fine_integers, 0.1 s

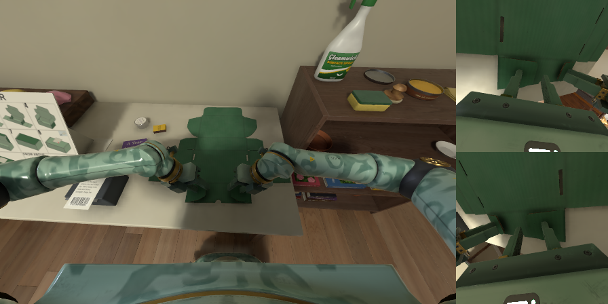R 364 -29 814, 1 48 -88, -1 -88 -48, 40. L 365 95 816, -1 -48 -87, -1 -87 48, 40. Base. Head 0 54. Camera 159 0 1313, 58 0 -81, 0 -100 0
36378,-2939,81387,-26442,136,-135,3954,36488,9513,81613,26354,-145,-43,3980,0,0,0,18,9481

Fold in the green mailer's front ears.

36331,-3357,85381,-27142,164,-19,4425,36425,10026,85515,27226,-27,-29,4438,0,0,0,45,9470
